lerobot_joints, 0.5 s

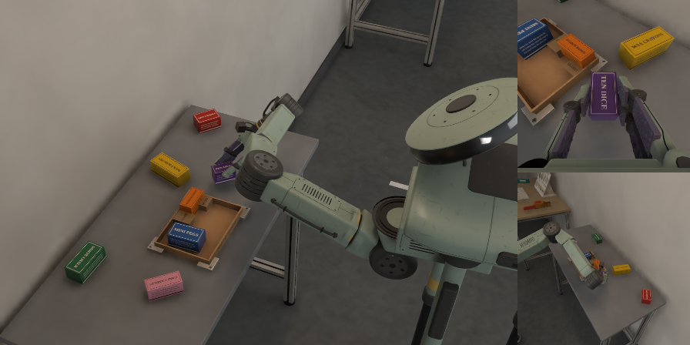R joints -3 110 101 98 109 107 -126, 746 -257 75, 60 45 -66, 61 -79 1, 36. Torso joints 611. Camera 203 1093 1404, 23 -70 -68, -95 -31 0
{"j1.pos": -3.2, "j2.pos": 110.4, "j3.pos": 101.3, "j4.pos": 97.7, "j5.pos": 109.4, "j6.pos": 107.1, "j7.pos": -126.5, "grip.pos": 30, "t1.pos": 611.0}

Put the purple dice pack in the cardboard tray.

{"j1.pos": -3.5, "j2.pos": 111.2, "j3.pos": 100.6, "j4.pos": 97.6, "j5.pos": 108.8, "j6.pos": 107.6, "j7.pos": -125.8, "grip.pos": 23, "t1.pos": 611.0}
